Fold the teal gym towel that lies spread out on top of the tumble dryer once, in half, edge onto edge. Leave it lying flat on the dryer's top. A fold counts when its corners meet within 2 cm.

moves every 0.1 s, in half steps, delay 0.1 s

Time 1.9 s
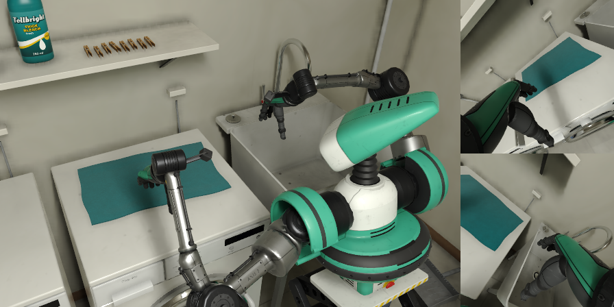C537 R543681531499600500452500588096t515488623i521606624m504606625r487607622l472604602e632651545 L466694463500600501547501412096t515512623i521394624m504394625r487393622l472396602e501706387

hold
Lm500502500
Li498500500m500519499r500511501l500502501
Li496500500m500544485r500542494l502524507
Li495500500m502555462r502563467l506554496
Lm502540457r503550448l507560468
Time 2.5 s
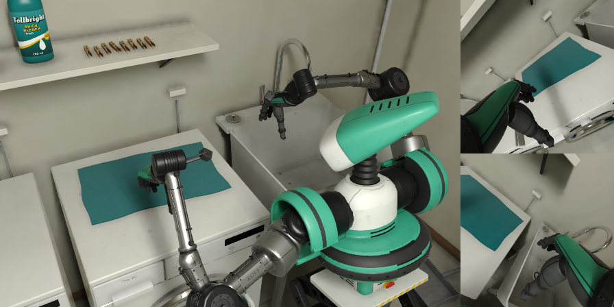C537 R543681531499600500452500588096t515488623i521606624m504606625r487607622l472604602e632651545 L466694463500600501547501412085t515512623i518395624m504429617r487424620l473412608e501706387

Li498500500m502517470l505537455
Ll501510465
Lm500501494l500500486
Lm500500495r500499495l500499494
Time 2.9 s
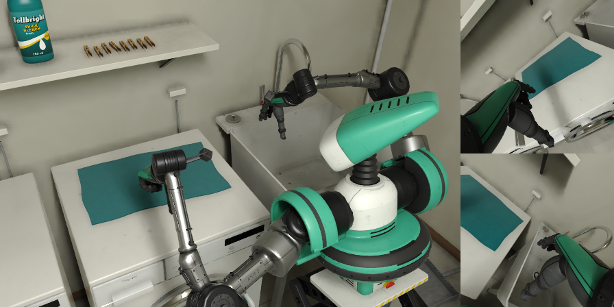C537 R543681531499600500452500588096t515488623i521606624m504606625r487607622l472604602e632651545 L466694463500600501547501412072t515512623i515395624m506457579r490461571l478461564e501706387

Rm500498500
Ri498500500m500481499r500489501l500498501 Lr500500498
Ri496500500m500456485r500458494l502476507 Lr500500499
Ri495500500m502445462r502437467l506446496
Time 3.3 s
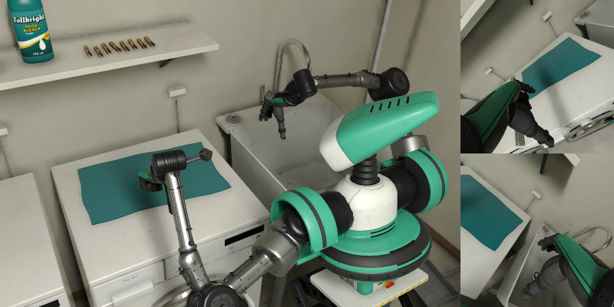C537 R543681531499600500452500588096t515488623i520606624m504593625r487599622l472602603e632651545 L466694463500600501547501412072t515512623i515394624m506457574r490460567l479461560e501706387

Rm502460457r503450448l507440468
Ri498500500m502483470l505463455
Rl501490465
Rm500499494l500500486
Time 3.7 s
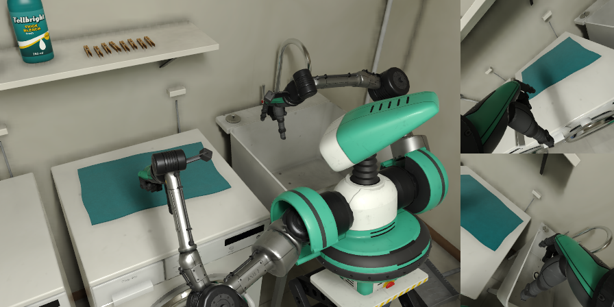C537 R543681531499600500452500588071t515488623i516605624m506544580r490539572l479538570e632651545 L466694463500600501547501412072t515512623i515394624m506457574r490460566l479461560e501706387

Rm500500495r500501495l500501494
R499508501e489522512 L500506500e492518512
R497524503e472562531 L499522504499500499500e479550529
R497544506499500499500e458596543 L496540507e471576544
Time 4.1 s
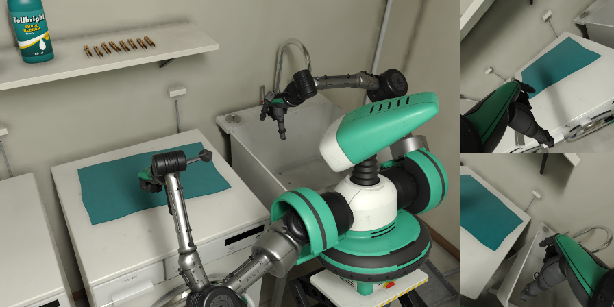C537 R543684531499600500452500588072t515488623i515606624m506543574r490540566l479539560e629657548 L466697463500600500547500412072t515512623i515394624m506457574r490460566l479461560e499710390

R496554507e454606542 L496552507e474586544
R497552503e456600533 L499552504e478584542
R500542497e463582523 L501542499e478572539
R504536496e475560515 L504536496e476568541
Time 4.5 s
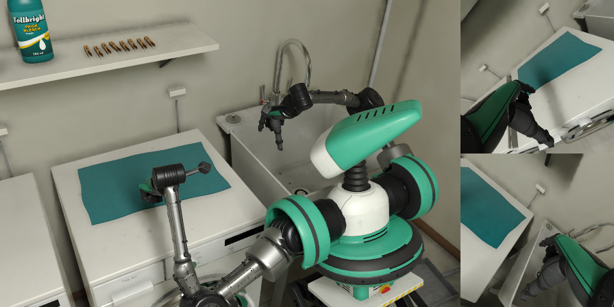C537 R542694532500600499452501588072t515488623i515606624m506543574r490540566l479539560e622675555 L465707465500600500547500412072t515512623i515394624m506457574r490460566l479461560e495725397

R504530496e486540509 L504530496e479558535
R503514494e493522502 L501514496e484534521
R503498494501500501500 L501500496501500501500
hold
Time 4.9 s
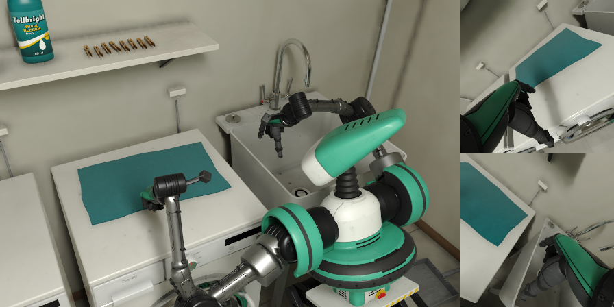C537 R543700532500600499452501588072t515488623i515606624m506543574r490540566l479539560e618685557 L465713464500600500547500412072t515512623i515394624m506457574r490460566l479461560e491737404

L503496497
hold
hold
R486508503t500505501i500496501e501492496 L478508512t500495501i500504501
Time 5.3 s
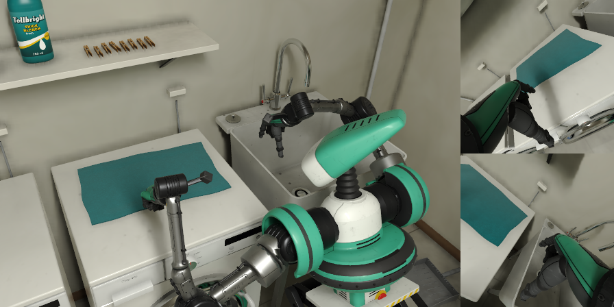C537 R543699531499600500452500588072t515488623i515606624m506543574r490540566l479539560e618684557 L466712463499600501547501412072t515512623i515394624m506457574r490460566l479461560e491737404

R473516506t500510502i500490502e501484490 L459512522499502501500t500490502i500510502
R462522506500502503500t500512501i500489501e498484487 L441514530t500489501i500511501
R455528508t500513500i500487500e494486486 L429518536499500501500t500487500i500513500
R454530509499502504500t500510500i500489500e494482483 L421520539499500504500t500490500i500511500
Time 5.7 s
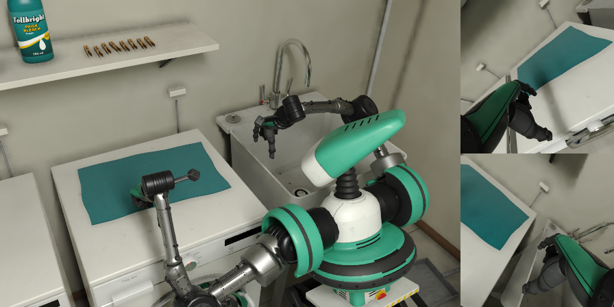C537 R537702532498600500453499588054t515499625i515594626m506543574r490540566l479539560e618682555 L456714468499600500546500411055t515501625i515406626m506457574r490460566l479461560e490735405

R454530509499502504500t500511500i500488500e495476479 L421522539500502506500t500489500i500512500
R452530508499502504500t500512500i500488500e488484481 L421522539500502506500t500488500i500512500
R452532508499502504500t500511500i500490500e477500487 L421522539499502504500t500489500i500510500
R451536509499502504500t500508500i500495500e470512492 L423526540497502506500t500492500i500505500
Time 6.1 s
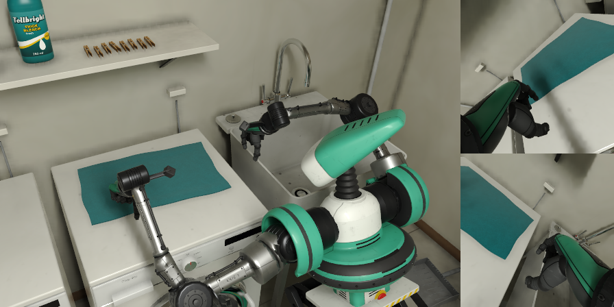C537 R525710534496600499454499589030t515515625i515577625m506543574r490540566l479539560e614678550 L436719478497600499545500411030t515485625i515423625m506457574r490460566l479461560e486727409

R451540509497502506500t500502500i500497500e470518494 L423528540499502507500t500498500i500503500
R452542508499502507500t500502500 L423528540499502507500t500498500
R454546509499504507500t500506499i500491499m500500499r500500499l500500499 L424530539499502507500t500494499i500509499m500500499r500500499l500500499
R455552508499504507500t500501500i499500500m500501500r500500499l501500500 L425534538500502508500t500499500i499500500m500499500r499500500l501500500
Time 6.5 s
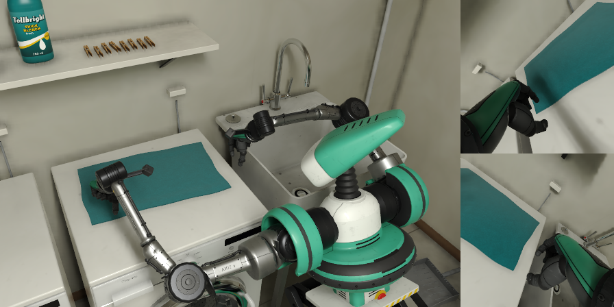C537 R515718536493600498456499590025t515519625i516574625m506543574r490540566l479539560e609681549 L421725486494600497543500410025t515482625i516426625m506457574r490460566l479461560e483722413

R458558508499504507500m500500501r499500500 L429538536499504510500m500500501r499500500
R468560506499504507500m500500501r500500501 L445538528498504509500m500500501r500500501
R478554504499502507500i500501500 L461536519499502507500i500499500
R489542501499502504500 L479528511500502506500
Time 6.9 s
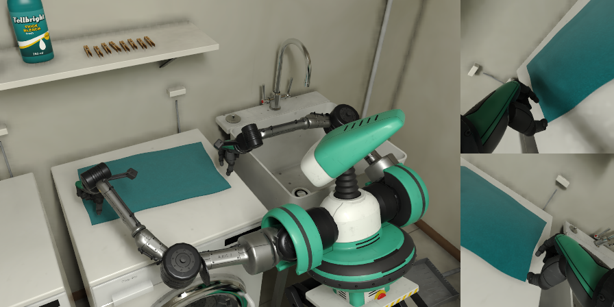C537 R506731538488599497459498591024t515520625i515574625m506543574r490540566l479539560e603687549 L407733493489599496541501409025t515481625i515426625m506457574r490460566l479461560e480715421

R496530499 L492520503
R500516500
L500502500
hold
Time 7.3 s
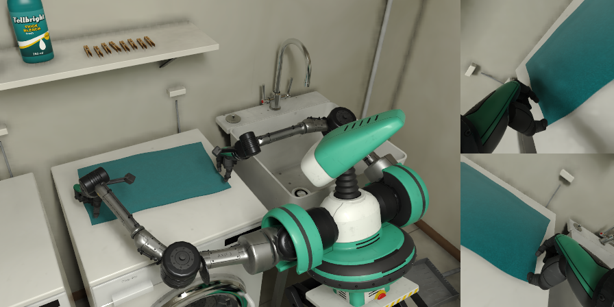C537 R505737538487599497459498591024t515519625i515574625m506543574r490540567l479539560e602691550 L405737494487599496540502409025t515481625i515426625m506457574r490460567l479461560e480715422

hold
R501500499 L503502500
R500512497 L504512501
R501526496 L506524503501498501500
R501530496 L506528503
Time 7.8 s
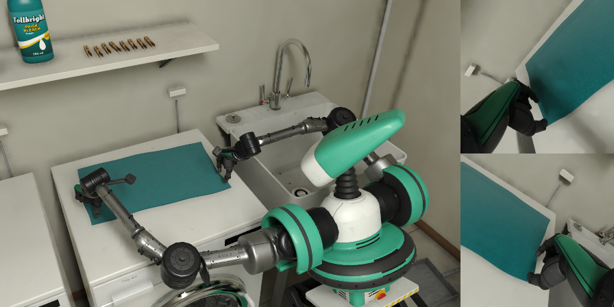C537 R505737538487599497459498591024t515519625i515574625m506543574r490540567l479539560e602691550 L406738494487599496540502409025t515481625i515426625m506457574r490460567l479461560e480715421

R503524497 L504524501
R501518499 L503516500
R501514499 L503512500
R500510497501498501500 L503510500
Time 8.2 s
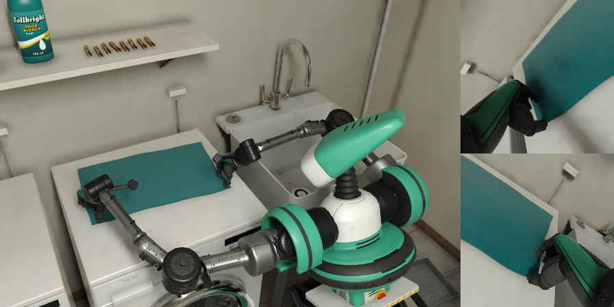C537 R505743537487599497460498591024t515519625i515574625m506543574r490540567l479539560e601694551 L406743495486599497541503409025t515481625i515426625m506457574r490460567l479461560e480718419

R499506499 L500508500
R500506500500500500500 L499508499
R500508500
L499508499
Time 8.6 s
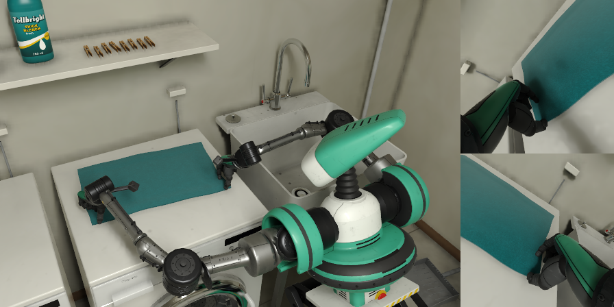C537 R505745537486599497459497591024t515520625i515574625m506543574r490540567l479539560e601694551 L407744495486599497541503409025t515481625i515426625m506457574r490460567l479461560e480718419

hold
Rt500499500
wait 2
R499508501t500505500i500495500 L497508500t500494500i500505500
R496508504 L497510503
R495506506i500495500 L496510504i500505500
R495508506t500504500i500494500 L495508506t501495500i501506500
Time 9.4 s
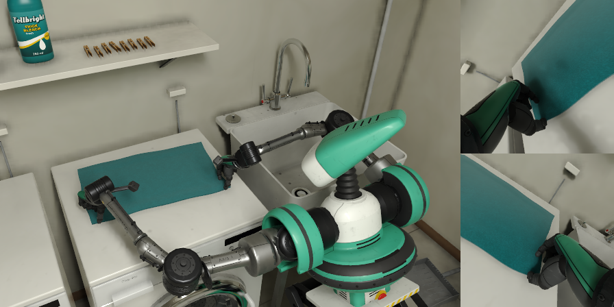C537 R505745537486599497459497591020t515522624i515572626m506543574r490540567l479539560e601695551 L407744495486599497541503409020t514477625i515427626m506457574r490460567l479461560e480718419

R496508507t500504500i500494500 L495508506t501495500i501506500
R496508507t499504500i500494500 L495510506t501495500i500506500
R496508507t499505500i500494500 L495510506t500495500i500506500
R496508507t499505500i500494500 L495510506t500495500i500506500
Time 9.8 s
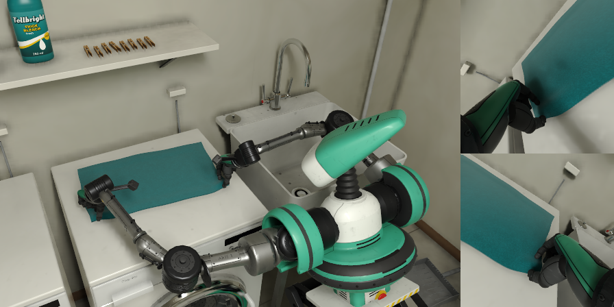C537 R505745539486599497459497591014t516525625i515566626m506543574r490540567l479539560e601695551 L406744496486599497541503409013t515473625i515433626m506457574r490460567l479461560e480717420

R495508509t499505500i500493500 L495510506t501495500i501506500
R495510509t500505500i501493500 L496510504t501494500i501506500
Rt499506499i501492499 L496510504t501494500i501507500
R496510504t499501499i501492499 L496510504t500494500i501507500
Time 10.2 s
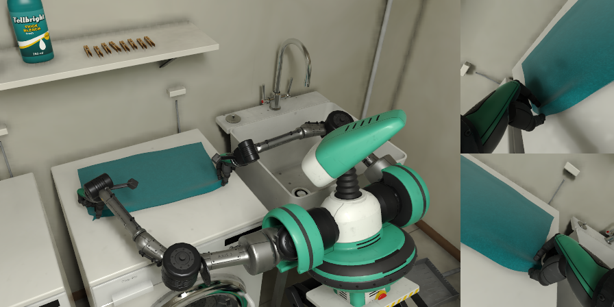C537 R504745540486599497459497591008t516529625i515560626m506543574r490540567l479539560e601695551 L405744498486599497541503409006t515468625i515439626m506457574r490460567l479461560e480716421

R495508506i501492499 L494510503t500493499i501508499
R496508504i501494499 L494512503t500492499i500505499
Rt499500500i501494499 Lt500492499i500502499
R499510501i500496499 L496510499t501494498i501506498r500500499
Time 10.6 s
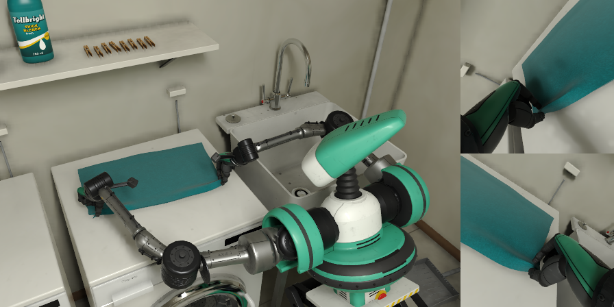C537 R504745541486599497459497591005t516528624i516553626m506543574r490540567l479539560e601696552 L405744499486599497541503409000t514464625i516445626m506457574r490460567l479461560e479715422

Rt500507499i501493498m500500499r500500499l500500499 Lt502488496i502513496m500500498r500500497l500500498
Rt500514497i502486495m500500497r500500497l500500497 Lt503482493i504520493m500500497
Rt501520494i503482492 Lt503480493i504520492m500500497r500500497l501500497
Rt501520494i503482492m500500497r500500497l501500497 Lm500500497r500500497
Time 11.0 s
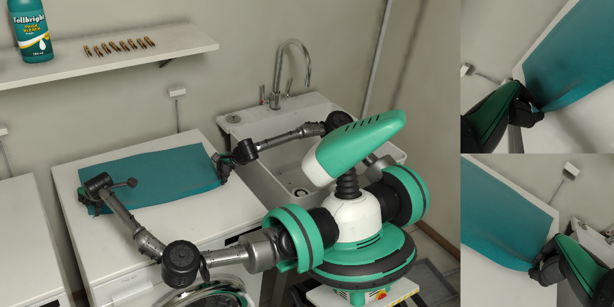C537 R503745541486599497459497591002t516529624i517550625m506543573r490540565l479539558e601696552 L405744499486599497541503409000t515464625i517446626m506457573r490460564l479461558e479715422

Rm500500497r500500497l501500498 Lm500500497r500500497l501500497
Rm500500497r500500497l501500498 Lm500500497r500500497
Ri502483492m500500497r500500497l500500498 Lm500500497r500500497l500500498
R497506500m500500497r500500497l500500498 L499508499m500500497r500499497l500500498
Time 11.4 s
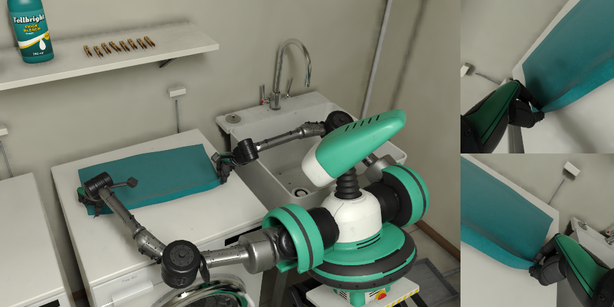C537 R504745541486599497459497591000t516532624i518549625m506543569r490540561l479539555e601696552 L405744499486599497541503409000t514464625i516447626m506457568r490460560l479461555e479715422

R496492504m500500497l500500498 L496494502m500500497l500500498
R496472510m500500497r500501498l500501498 L495474509m500500497r500499498l500499498
R492456520m500500497 L490456520501500501500
R490446529500500503500m500501498r499501498l500501499 L489444530502500504500m500499498r499499499
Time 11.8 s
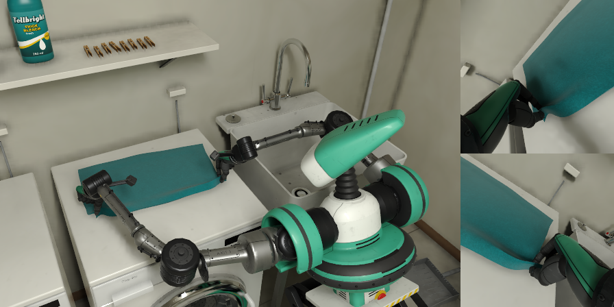C537 R503742542486599497459497591000t516532624i517549625m506544565r491540559l479540553e601695551 L404742500487599497541502409000t514464625i516447626m506456565r490459558l479460552e479714424

R486450542499500507500r499501499l500501499 L484448542502496510500r499499499l500499499
R480456555499500510500m500501499e509492502 L478456553505494513500m500499499
R476468562499500510500r500501499l500501499e504500504 L475468561505492515500r500499499l500499499
R475476566499500510500r500501499e502506504 L471476565505492515500r500498499
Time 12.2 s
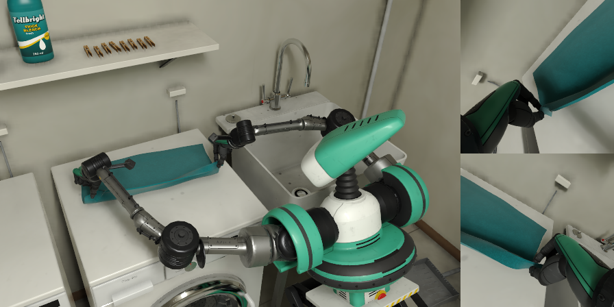C537 R499730553481598496459496591000t516532624i517549625m506545563r490541557l478541551e602693551 L400730511480598499544508410000t514463625i516447626m506455563r490459556l478459551e478705435

R473488568498500511500r500502499e500510506 L471486568506492517500
R475502569498498511500 L471500568506492517500
R472510569501498511500 L469510569506494517500
R473516568501500511500 L471518568506494517500
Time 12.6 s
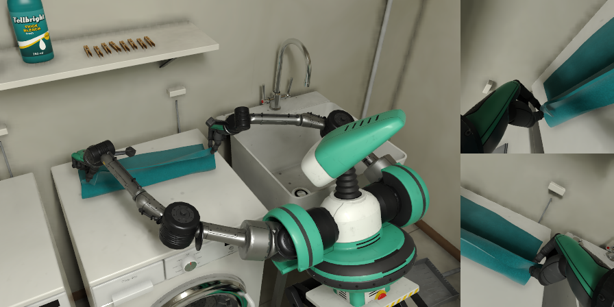C537 R494728566475597494459495591000t516532624i517549625m506545563r490543556l478542551e601696552 L394728524470595501547516413000t513462625i516447626m506455563r490457556l478458551e477702445

R475528563499500513500 L472528564506492517500
R477534561499500513500 L473534559506492517500
R481538550499500510500 L478538548505494515500
R485536538500500508500 L483536536503494511500
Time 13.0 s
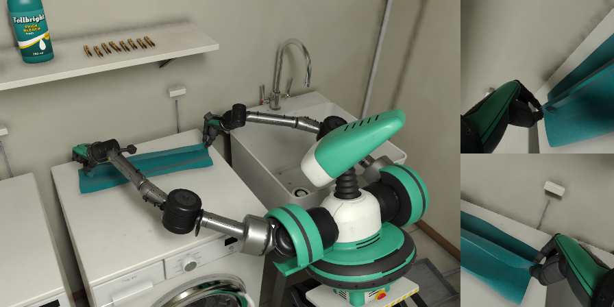C537 R488733580467594494459492591000t516532624i517549625m506545563r490543556l478542551e599703553 L387733538460591503549525417000t513462625i516447626m506455563r490457556l478458551e478703458

R490528523502500507500 L490528523503496508500
R496518513500500506500 L494520513502498507500
R499510507 L496510504
hold
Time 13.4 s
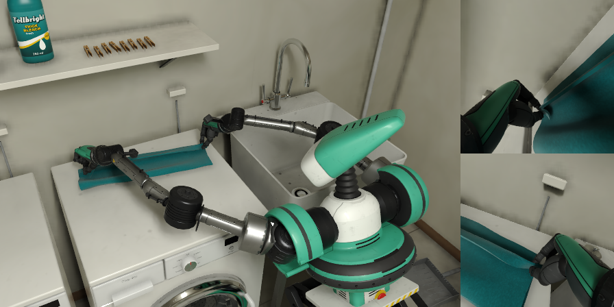C537 R485739586463593494459490591000t516532624i517549625m506545563r490543556l478542551e598707553 L385739544454589504550530419000t513462625i516447626m506455563r490457556l478458551e478706464

hold
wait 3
Lt504481493
Rt500513496i502489495m500500501r500500501l500500501 Lt503486495i502513495m500500501r500501501l500500501
Rt499500499i499506500m500499506r500497503l500499503 Lt502502499i500497499m500501505r500501502l501501503
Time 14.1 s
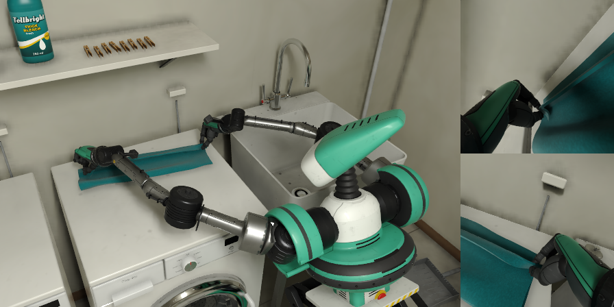C537 R485740587462592494459490591000t516532624i517549625m506545563r490543556l478542551e598708553 L384740544453588504550530419000t513462625i516447626m506455563r490457556l478458551e479706464

Rt499488500i498523501m500499509r500497506l500499505 Lt502516500i499481500m500501509r500502505l501502507
Rt499485501i498525500m500501507r500499505l501498507 Lt502520500i499478500m500501506r500502508l500502504
Rt499486501i499521500m500500505r500500504 Lt501518500i499480500m500500502
Rt500494500i500509499m500499503l501499503 Lt500508500i499492500m500500502r500500504l500500502
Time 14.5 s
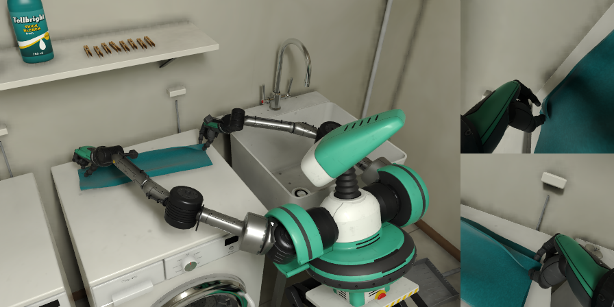C537 R485740587462592494460490591017t515524624i515568626m506544571r490540561l478540556e598708553 L384740544453588504550530419016t515475625i516431626m506456571r490459561l478460556e479706464

Ri500502500m500500502r500500502 Li500499500m500500504r500500502
Rm500500501r500500502l500500501
Rr500500502 Ll501500502
Ri500499500r500500502
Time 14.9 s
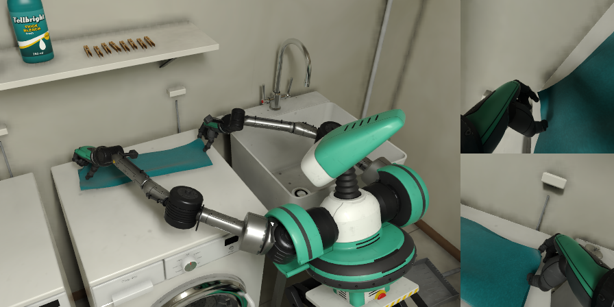C537 R485740587462592494459490591027t515518624i515576625m506544574r490540565l479539559e598708553 L384740544453588504550530419028t515483625i515424626m506456574r490460566l478461558e479706464

R499496501501500501500 L500492500504500501500
R494492503504500501500 L496484502507500504500
R489490509506500503500 L493484507510500507500
R482494514510500504500e488494484 L494490516513500506500
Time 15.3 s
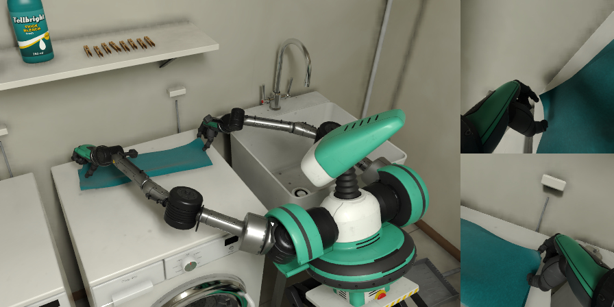C537 R484739587462592495460488591027t515517624i515576625m506544574r490540566l479539560e598707553 L384738545452587507550534420028t515483625i515424626m506456575r490460566l479461559e478706463

R478498521512500505500 L493496526516500506500
R474496528512500505500 L490496534517500508500
R477500531512500505500 L487500535517500508500
R483504531512500505500 L486504530517500508500
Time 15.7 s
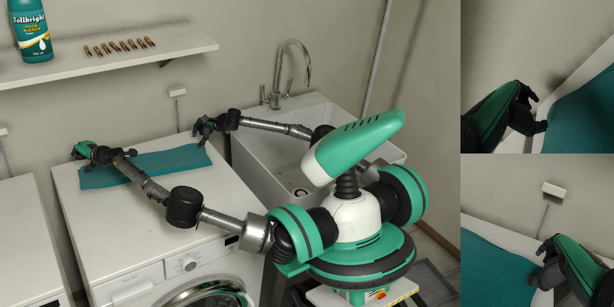C537 R479738593459591502460479589027t515517624i515576625m506544574r490540566l479539560e593708548 L382736552447583517548546425028t515483625i515424626m506456575r490460566l479461559e479708466

R490508526513500506500 L488508525516500509500
R491510519512502508500 L492510517516500509500
R494510513507502504500 L498510511513500506500
R496512507 L499510507
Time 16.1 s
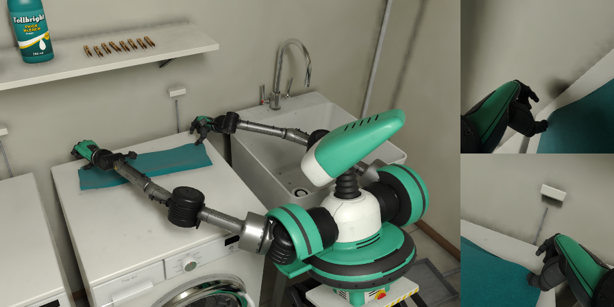C537 R476741599455589510461470587027t515517624i515576625m506544574r490540566l479539560e589712545 L379739557442577528545558432028t515483625i515424626m506456575r490460566l479461559e479712470

R497508503501500501500 L497510503
R500506503
R500496500 L499496501t501500500
R500482500 L499482501
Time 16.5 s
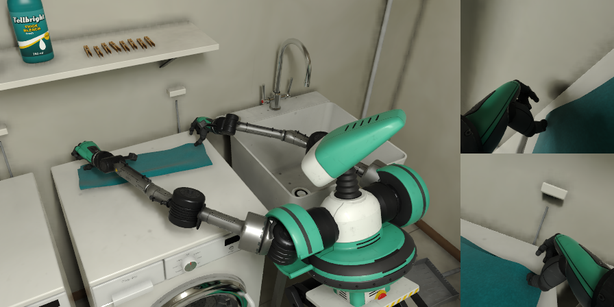C537 R476742599455588511461469587027t516518624i515576625m506544574r490540566l479539560e589712545 L379739557442577528544558432027t514482624i515424626m506456575r490460566l479461559e480713471

R500458497499500499500t499500501 L501460496497500497500
R505436491496500499500 L504438490493500496500
R512424475494500497500 L512422475488500495500
R518420460493500496500 L519416461484500494500
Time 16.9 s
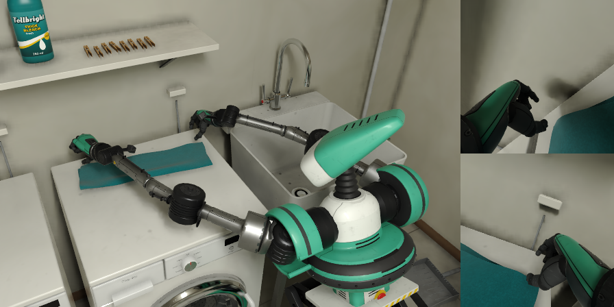C537 R477731598455589509461472588027t515517625i515576625m506544574r490540566l479539560e588709543 L379730556444579525546555430027t515482624i515424626m506456575r490460566l479461559e480710472

R527424444490500496500 L524422444480500492500
R534432430488500495500e542444525 L532432432477500490500
R537448420487500494500 L537446420475498488500
R538462413485498492500 L540460415477500487500
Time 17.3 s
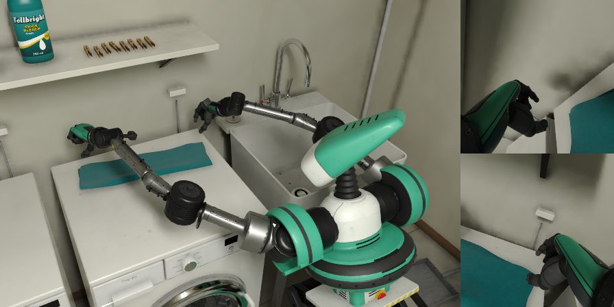C537 R483716584458591503461479590027t515518625i515576625m506544574r490540566l479539560e595698547 L385714543449585512548540422027t515482624i515424626m506456575r490460566l479461559e480699461

R536476419487498494500 L537476420477500487500
R532486432488500495500t500500499 L531488433478500488500
R521494457491500495500 L519496458485500492500
R508498483 L508498483
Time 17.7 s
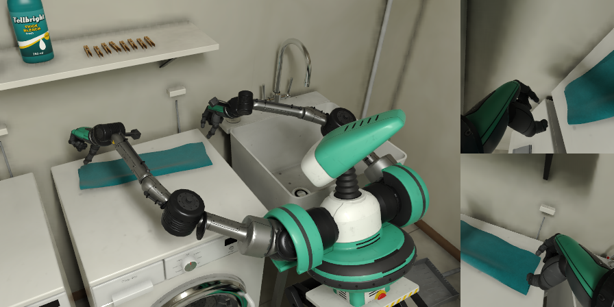C537 R490711568461592495460488591027t515518624i515576625m506544574r490540566l479539560e602692551 L393710526455589498551524417027t515482624i515424626m506456575r490460566l479461559e480695447

hold
hold
hold
R501500499
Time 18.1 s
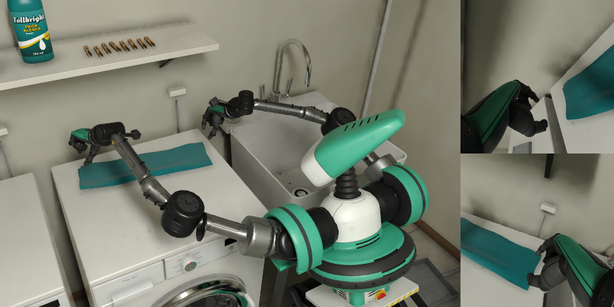C537 R490711567463593494460490591027t515518624i515576625m506544574r490540566l479539560e602692551 L393710525456590497551522417027t515482624i515424626m506456575r490460566l479461559e480695446

hold
hold
hold
hold
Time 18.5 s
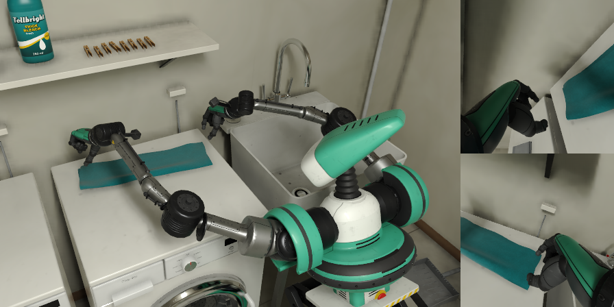C537 R490711567463593494459490591027t515518624i515576625m506544574r490540566l479539560e602692551 L393710525456590497551522417027t515482624i515424626m506456575r490460566l479461559e480695446

hold
hold
hold
hold
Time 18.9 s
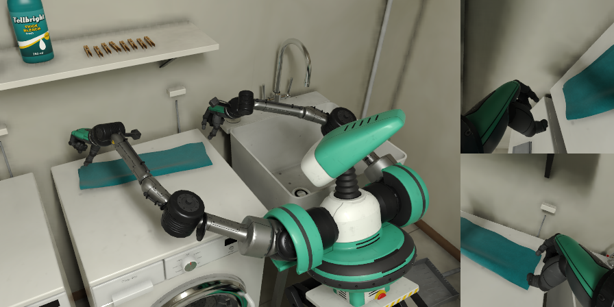C537 R490711567463593494459490591027t515518624i515576625m506544574r490540566l479539560e602692551 L393710525456590497551522417027t515482624i515424626m506456575r490460566l479461559e480695446

done
